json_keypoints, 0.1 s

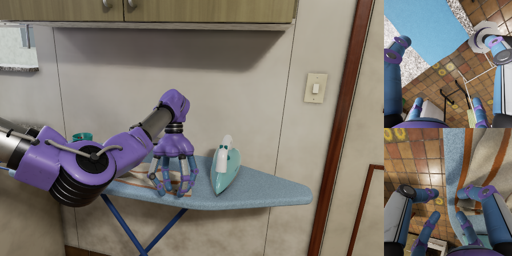R 463 -671 910, -25 -7 -97, 58 -81 -9, 61, tips 0 -41 179, 40 0 178, 0 40 178, -40 0 178. L 444 406 1199, 0 0 -100, 0 -100 0, 195, tips 0 110 179, 110 0 179, 0 -110 179, -110 0 179. Camera -268 -807 1345, 95 11 -30, 13 -99 3
{"right": {"points": [492.9, -662.4, 1025.3, 439.0, -637.6, 913.4, 486.1, -703.5, 905.7], "thumb": [0.0, -40.8, 178.6], "index": [40.3, 0.2, 178.4], "middle": [0.3, 40.2, 178.3], "ring": [-40.0, 0.1, 178.3]}, "left": {"points": [444.1, 405.5, 1319.3, 444.1, 297.9, 1199.2, 444.1, 513.3, 1199.3], "thumb": [0.0, 109.8, 178.8], "index": [109.9, 0.0, 178.8], "middle": [0.0, -109.9, 178.8], "ring": [-109.9, 0.0, 178.8]}}

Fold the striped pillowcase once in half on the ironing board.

{"right": {"points": [493.4, -655.1, 1025.9, 439.2, -629.1, 914.3, 486.5, -695.2, 905.8], "thumb": [0.0, -40.9, 178.6], "index": [40.3, 0.2, 178.3], "middle": [0.3, 40.3, 178.3], "ring": [-40.1, 0.1, 178.3]}}
